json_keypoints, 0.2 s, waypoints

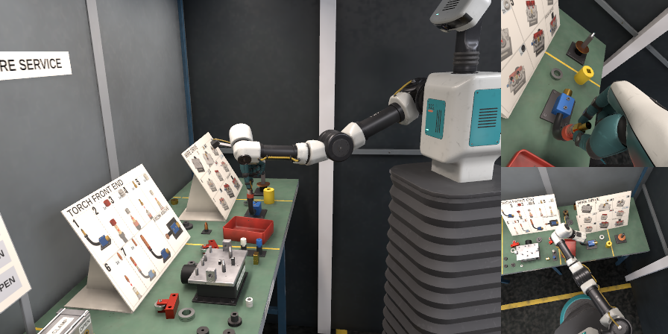R 580 -300 153, 0 0 -100, -47 -89 0, 2, tips 15 34 124, 16 58 125, 6 45 63, -10 42 56, -22 42 51. Base. Camera 775 1044 600, -14 -95 -27, -99 16 -4
{"arm": {"points": [580.5, -299.9, 273.1, 585.2, -290.4, 153.1, 574.8, -310.2, 153.2], "thumb": [14.7, 34.1, 123.8], "index": [15.8, 58.0, 124.9], "middle": [6.5, 45.0, 62.9], "ring": [-10.3, 42.0, 56.3], "little": [-21.9, 41.6, 50.5]}, "base": [0.0, 0.0, 0.000]}

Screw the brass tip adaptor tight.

{"arm": {"points": [579.8, -299.6, 272.9, 584.1, -291.2, 152.8, 574.1, -308.5, 152.9], "thumb": [16.1, 46.1, 119.9], "index": [17.7, 45.1, 120.2], "middle": [6.4, 45.1, 63.0], "ring": [-10.1, 41.8, 56.6], "little": [-21.4, 41.2, 50.7]}}
